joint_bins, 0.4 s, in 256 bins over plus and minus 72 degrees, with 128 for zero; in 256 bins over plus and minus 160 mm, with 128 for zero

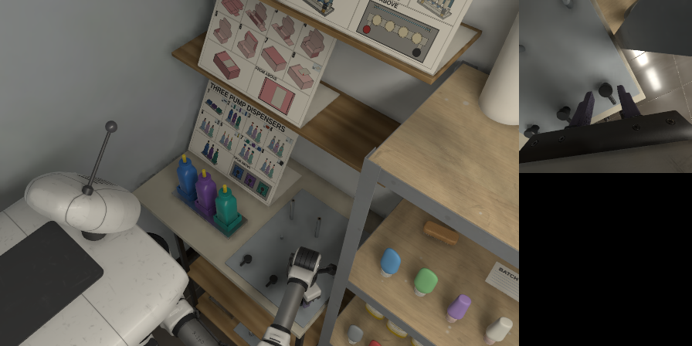R joints 102 85 -90 122 -94 93 -141, 553 -268 51, 0 0 -100, -33 -95 0, 42. Torso joints 591. Base. Camera 5 -603 1423, 46 43 -78, 67 -74 -1

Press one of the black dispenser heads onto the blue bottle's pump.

128 125 123 127 124 125 127 98 128 128 128 128
